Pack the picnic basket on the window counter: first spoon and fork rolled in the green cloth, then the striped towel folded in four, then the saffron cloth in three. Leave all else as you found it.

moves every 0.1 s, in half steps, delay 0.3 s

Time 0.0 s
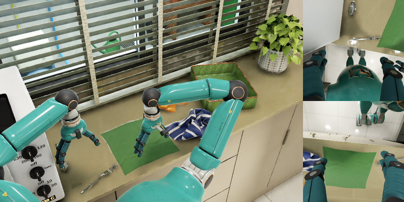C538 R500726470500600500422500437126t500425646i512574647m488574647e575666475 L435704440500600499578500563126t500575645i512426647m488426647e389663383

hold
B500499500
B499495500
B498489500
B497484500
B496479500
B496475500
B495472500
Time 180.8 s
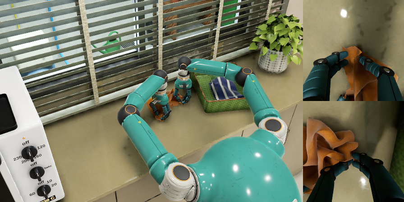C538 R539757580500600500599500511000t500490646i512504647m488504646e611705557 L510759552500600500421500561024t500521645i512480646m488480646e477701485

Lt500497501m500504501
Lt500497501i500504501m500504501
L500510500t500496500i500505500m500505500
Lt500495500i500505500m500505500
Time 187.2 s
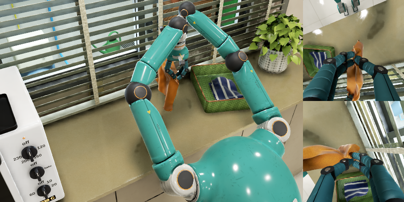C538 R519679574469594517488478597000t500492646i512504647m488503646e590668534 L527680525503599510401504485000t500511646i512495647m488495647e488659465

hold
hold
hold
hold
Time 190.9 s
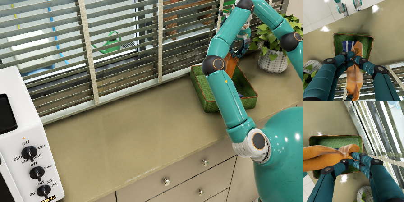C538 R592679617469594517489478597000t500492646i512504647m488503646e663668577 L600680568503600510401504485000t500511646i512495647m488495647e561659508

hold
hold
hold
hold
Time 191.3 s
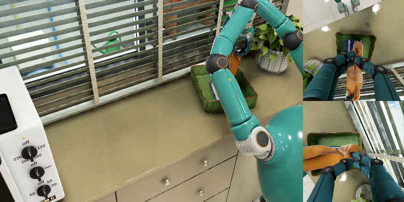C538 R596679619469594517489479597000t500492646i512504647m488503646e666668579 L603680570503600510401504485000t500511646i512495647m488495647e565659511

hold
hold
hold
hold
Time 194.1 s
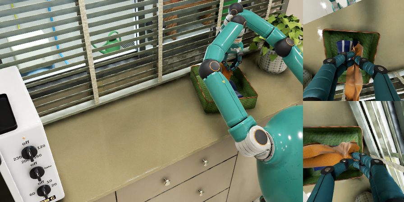C538 R591705629478597513487484598000t500492646i512504647m488503646e662681585 L599706579500600500401500485000t500511646i512495647m488495647e560670519

R550538509492500486500 L552538508e525506519
R550538509493500488500 L550538509e526504518
R548536506493500488500 L549536508
R543534507493500488500 L545534506
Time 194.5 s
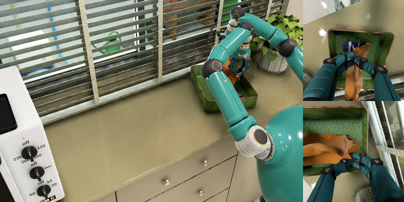C538 R602714630488599507486491599000t500492646i512504647m488503646e668684591 L610715581500600500401500485000t500511646i512495647m488495647e564673524

R532524506494500492500 L532524506
R521516501495500494500 L521516504
R510506500
L502502499
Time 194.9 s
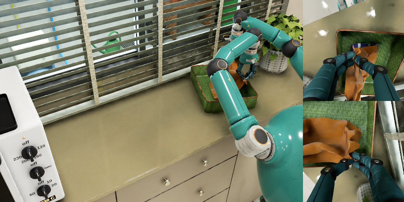C538 R613722632497600502485498599000t500492646i512504647m488503646e675688594 L620723582500600500401500485000t500511646i512495647m488495647e570675528

R500500500
L500500500
hold
hold
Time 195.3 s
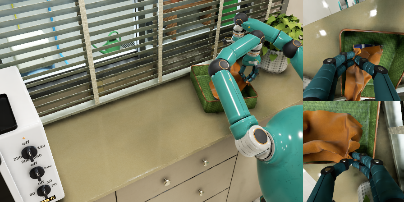C538 R616724632500600500485500599000t500492646i512504647m488503646e676689595 L623725583500600500401500485000t500511646i512495647m488495647e571676529

hold
L499498498
hold
hold
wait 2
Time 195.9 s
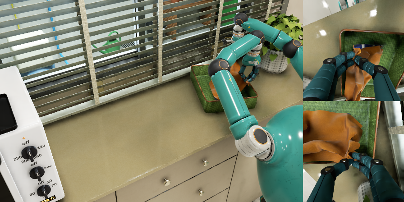C538 R616724632500600500485500599000t500492646i512504647m488503646e676689595 L623725583500600500401500485000t500511646i512495647m488495647e571676529

R489502499 L489502499
R478504497 L478504497
R458506495501500502500 L459506493
R443508491502500503500 L445508492
R436508489504500505500 L434508490e453502475
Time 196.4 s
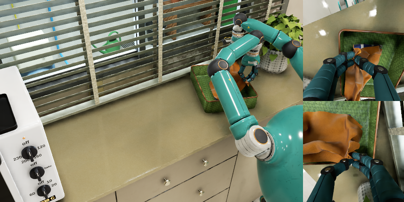C538 R614724632500600500485500599000t500492646i512504647m488503646e675689595 L622725582500600500401500485000t500511646i512495647m488495647e570676529

R434506490505500506500 L431508490e452500471
R434510490506500508500 L433510489
R436518489506500511500 L434518490
R440530491507500512500 L440528491
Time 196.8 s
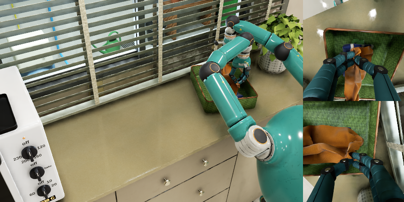C538 R602726630497600501485498599000t500492646i512504647m488503646e665690591 L609727581500600500401500485000t500511646i512495647m488495647e561677525

R444534493507500512500 L445534492
R452540494505500509500 L452540494
R461544495 L459544493
R472548496500500503500 L471548495e479516489
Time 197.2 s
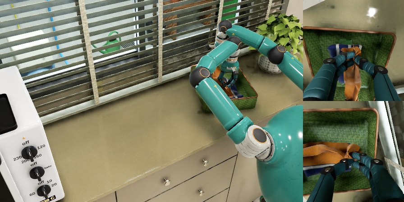C538 R588731628489599506485492599000t500492646i512504647m488503646e656692588 L595731578500600500401500485000t500511646i512495647m488495647e551680519

R479546496 L480546497
R492542499500500500500 L492540499
R503536500499500498500 L503536500
R515528503498500494500 L514530502
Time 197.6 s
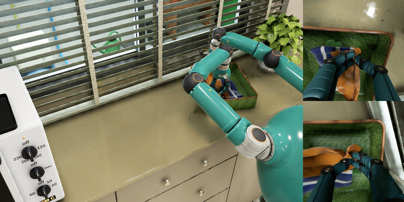C538 R580740627486599507486491599000t500492646i512504647m488503646e652698586 L587741577500600500401500485000t500511646i512495647m488495647e544685516

R524522504497500492500 L524522504
R526514505497500492500 L526514505
R529510505495500491500 L529510505
R522506503495500491500 L522506503
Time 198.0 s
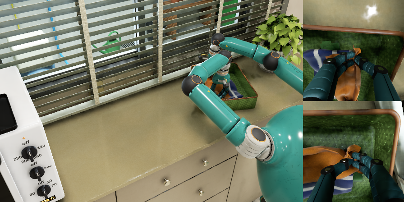C538 R581748627489599506486493599000t500492646i512504647m488503646e652702588 L589749577500600500401500485000t500511646i512495647m488495647e543688517

R514504502 L514502502
hold
R503500500499500498500 L503500500
hold
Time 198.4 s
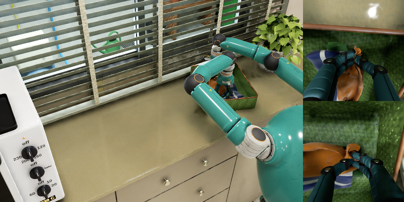C538 R586750628495600503485496599000t500492646i512504647m488503646e653703589 L594751578500600500401500485000t500511646i512495647m488495647e546689520

hold
hold
hold
hold
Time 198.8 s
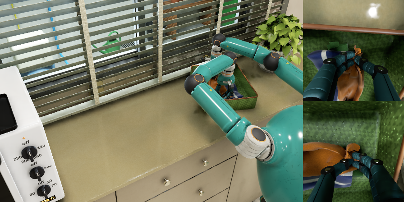C538 R587750628496600502485497599000t500492646i512504647m488503646e653703589 L594751578500600500401500485000t500511646i512495647m488495647e546689521

hold
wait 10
R503488500501500502500 L503488500
R506472501 L506472501
R511450501502500503500 L511450501e516474501
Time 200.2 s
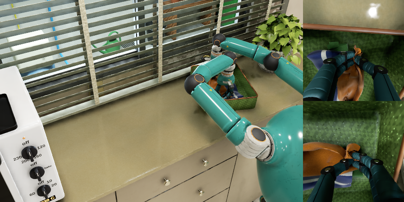C538 R587750628496600502485497599000t500492646i512504647m488503646e653703589 L594751578500600500401500485000t500511646i512495647m488495647e546689521

R516434501501500504500 L517434502e522464498
R517422502501500504500 L518424501e524462499
R516420501504500505500 L516420501e524464499
R513416497505500506500 L512416499e525464496
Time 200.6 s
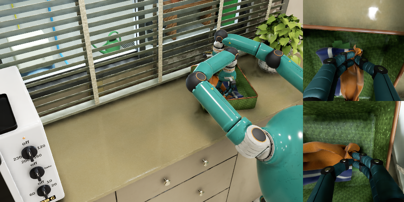C538 R589742628494600504485495599000t500492646i512504647m488503646e655700589 L596743579500600500401500485000t500511646i512495647m488495647e548686520

R509414495505500509500 L509414495e525462493
R505412494506500511500 L507412492
R503408490507500512500 L503410490
R501410489508500514500 L500410490
